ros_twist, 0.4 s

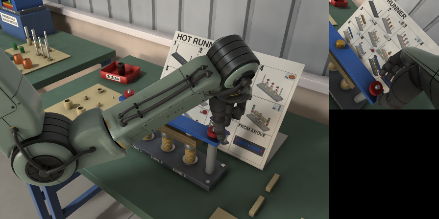R 588 131 158, 0 0 -100, 51 86 0, 41, tips 13 28 148, 31 89 150, 8 88 150, -13 49 80. Base. Camera 341 -407 597, 16 81 -56, 98 -20 -1

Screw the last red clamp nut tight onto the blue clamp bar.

twist: {linear: {x: -0.027, y: -0.011, z: 0.002}, angular: {x: 0.00, y: 0.00, z: 0.00}}
gripper: {position: 0.047}
thumb: {thumb_x: 0.003, thumb_y: 0.001, thumb_z: -0.001}
index: {index_x: 0.000, index_y: 0.000, index_z: 0.000}
middle: {middle_x: 0.000, middle_y: 0.000, middle_z: 0.000}
ring: {ring_x: 0.000, ring_y: 0.000, ring_z: 0.000}
cmd_vel: {linear: {x: 0.000, y: 0.000}, angular: {z: 0.000}}
